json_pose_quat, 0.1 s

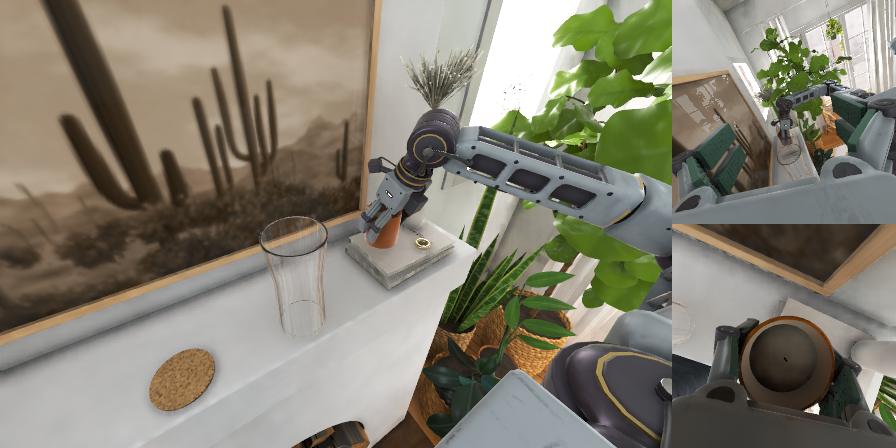R 473 -407 136, 38 3 -93, 9 -100 1, 73. L 356 75 492, -4 -100 -7, -99 4 -12, 112. Camera 112 -50 473, 69 -45 -56, -54 -84 0
{"right": {"position": [0.473, -0.407, 0.136], "rotation": [0.006, -0.980, -0.047, -0.192], "gripper": 0.073}, "left": {"position": [0.356, 0.075, 0.492], "rotation": [0.461, 0.476, -0.556, 0.501], "gripper": 0.112}}

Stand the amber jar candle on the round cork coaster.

{"right": {"position": [0.454, -0.385, 0.163], "rotation": [0.004, -0.980, -0.025, -0.197], "gripper": 0.063}, "left": {"position": [0.356, 0.076, 0.492], "rotation": [0.461, 0.476, -0.556, 0.502]}}
